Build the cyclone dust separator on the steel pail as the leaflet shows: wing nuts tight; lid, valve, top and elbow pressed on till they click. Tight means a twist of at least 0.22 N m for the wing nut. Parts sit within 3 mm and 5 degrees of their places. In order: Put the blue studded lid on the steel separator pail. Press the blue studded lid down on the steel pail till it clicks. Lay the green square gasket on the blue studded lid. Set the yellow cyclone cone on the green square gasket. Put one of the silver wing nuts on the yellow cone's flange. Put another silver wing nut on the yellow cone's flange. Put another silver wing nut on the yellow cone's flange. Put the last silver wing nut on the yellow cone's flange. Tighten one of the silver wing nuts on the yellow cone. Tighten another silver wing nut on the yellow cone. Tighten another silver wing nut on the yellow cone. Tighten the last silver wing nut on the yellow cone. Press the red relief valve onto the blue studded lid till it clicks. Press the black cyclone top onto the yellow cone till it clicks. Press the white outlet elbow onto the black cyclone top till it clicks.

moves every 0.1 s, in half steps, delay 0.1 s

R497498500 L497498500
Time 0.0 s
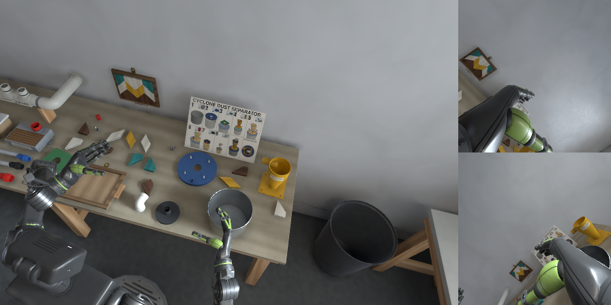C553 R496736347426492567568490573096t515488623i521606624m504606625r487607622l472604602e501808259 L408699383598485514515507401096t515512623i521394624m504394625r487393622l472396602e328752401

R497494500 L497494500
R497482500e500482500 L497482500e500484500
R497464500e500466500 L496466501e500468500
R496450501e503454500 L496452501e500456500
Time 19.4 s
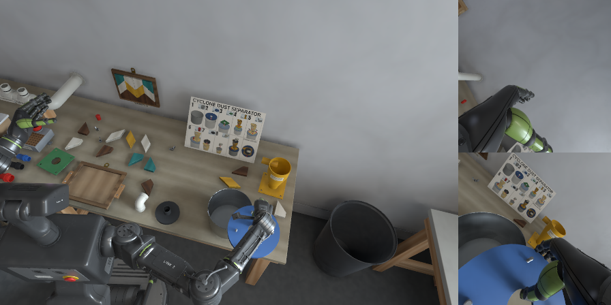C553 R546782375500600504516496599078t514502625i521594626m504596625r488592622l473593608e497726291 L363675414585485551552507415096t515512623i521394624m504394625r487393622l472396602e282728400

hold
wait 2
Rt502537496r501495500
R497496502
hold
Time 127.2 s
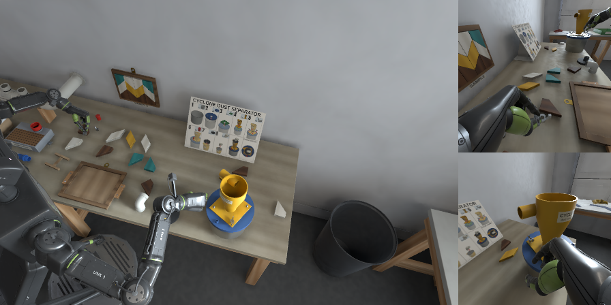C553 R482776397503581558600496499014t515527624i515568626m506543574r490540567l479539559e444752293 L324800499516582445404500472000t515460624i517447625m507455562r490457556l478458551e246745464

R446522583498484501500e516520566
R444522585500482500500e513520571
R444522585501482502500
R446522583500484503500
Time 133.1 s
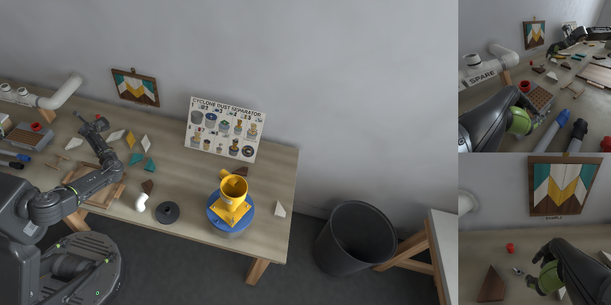C553 R329814518454582533559500581014t515527624i515568626m506543574r490540567l479539559e385775420 L223800482542582461432500427000t517460624i516447625m507455562r490457556l478458551e174745412

R490504500
R497500500 Lt503480492
Re498494504
hold
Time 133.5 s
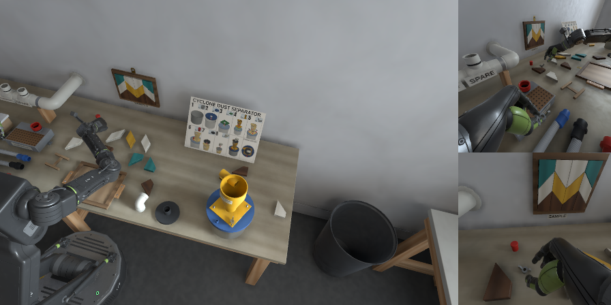C553 R326816519454582533559500581014t515527624i515568626m506543574r490540567l479539559e382776421 L224800482542582461432500427000t517460624i516447625m507455562r490457556l478458551e174745412

hold
hold
R501510504
R501522514
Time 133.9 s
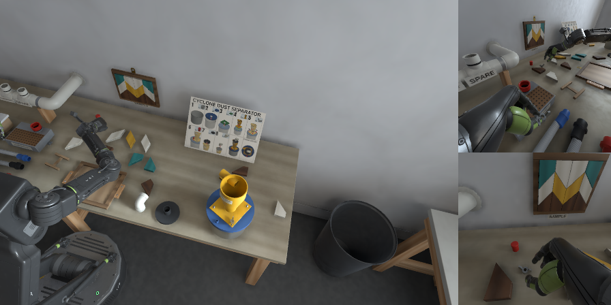C553 R326816519454582534559500581014t515527624i515568626m506543574r490540567l479539559e382776422 L224800482542582461432500427000t517460624i516447625m507455562r490457556l478458551e174745412

R500534520
R500540520
R500534510
R501522502
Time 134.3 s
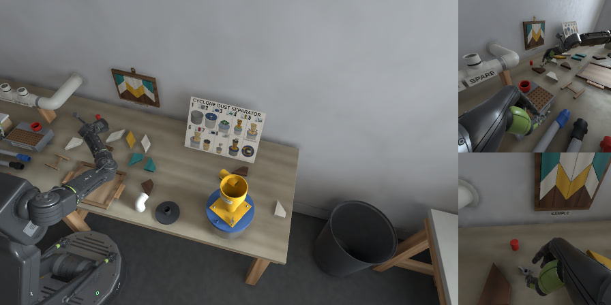C553 R326823523454582533559500581014t515527624i515568626m506543574r490540567l479539559e377777423 L223800482542582461432500427000t517460624i516447625m507455562r490457556l478458551e174745412

R503510498
hold
hold
Rt500504501i500494500
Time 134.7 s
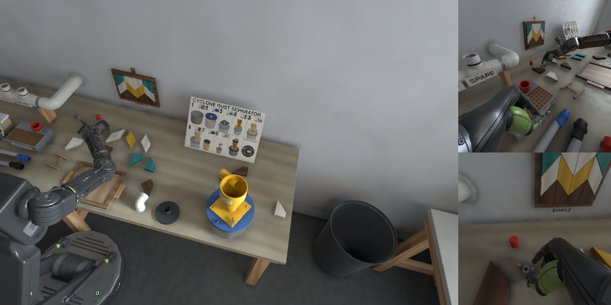C553 R326826524454582533559500581014t515527624i515568626m506543574r490540567l479539559e376779422 L224800482542582461432500427000t517460624i516447625m507455562r490457556l478458551e174745412

hold
Rt500505500i501493500
Rt500506500i501493500
Rt500506500i501494500
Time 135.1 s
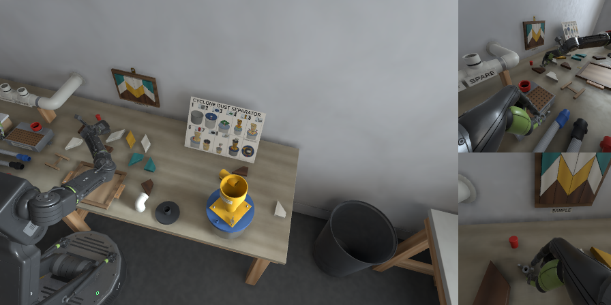C553 R326826524454582533559500581006t515531625i516561626m506543574r490540567l479539559e376779422 L224800482542582461432500427000t517460624i516447625m507455562r490457556l478458551e174745412

Rt500505500i501493500
Rt500506500i501494500
Rt500506499i501494499 Lt502480492
Rt500503499i500497499
